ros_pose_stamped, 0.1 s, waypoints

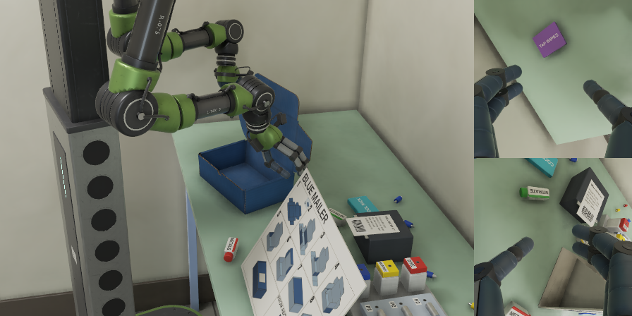R 348 -222 171, 49 -41 -77, 24 -78 58, 46, tips 0 -32 145, 12 31 146, -12 31 146. L 438 279 132, 32 7 -94, -74 -60 -30, 74, tips 0 46 145, 12 -45 147, -12 -45 147. Base. Camera -442 -1515 1043, 38 79 -48, 90 -44 0
right_pose: {position: {x: 0.3485, y: -0.2220, z: 0.1706}, orientation: {x: 0.919, y: 0.194, z: 0.211, w: 0.269}}
right_gripper: {position: 0.0457}
right_thumb: {thumb_x: 0.0000, thumb_y: -0.0320, thumb_z: 0.1452}
right_index: {index_x: 0.0115, index_y: 0.0307, index_z: 0.1465}
right_middle: {middle_x: -0.0115, middle_y: 0.0308, middle_z: 0.1462}
left_pose: {position: {x: 0.4378, y: 0.2792, z: 0.1321}, orientation: {x: -0.884, y: 0.436, z: -0.130, w: 0.105}}
left_gripper: {position: 0.0736}
left_thumb: {thumb_x: 0.0000, thumb_y: 0.0460, thumb_z: 0.1454}
left_index: {index_x: 0.0115, index_y: -0.0448, index_z: 0.1467}
left_middle: {middle_x: -0.0115, middle_y: -0.0447, middle_z: 0.1468}
base: {forward: 0.0000, left: 0.0000, turn_left: 0.000}

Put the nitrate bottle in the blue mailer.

right_pose: {position: {x: 0.3645, y: -0.2360, z: 0.1665}, orientation: {x: 0.943, y: 0.071, z: 0.195, w: 0.261}}
right_gripper: {position: 0.0461}
right_thumb: {thumb_x: 0.0000, thumb_y: -0.0317, thumb_z: 0.1452}
right_index: {index_x: 0.0115, index_y: 0.0312, index_z: 0.1465}
right_middle: {middle_x: -0.0115, middle_y: 0.0311, middle_z: 0.1462}
left_pose: {position: {x: 0.4685, y: 0.2783, z: 0.1118}, orientation: {x: -0.926, y: 0.352, z: -0.113, w: 0.076}}
left_gripper: {position: 0.0783}
left_thumb: {thumb_x: 0.0000, thumb_y: 0.0482, thumb_z: 0.1454}
left_index: {index_x: 0.0115, index_y: -0.0472, index_z: 0.1466}
left_middle: {middle_x: -0.0115, middle_y: -0.0473, middle_z: 0.1468}
base: {forward: -0.0002, left: -0.0006, turn_left: 0.000}
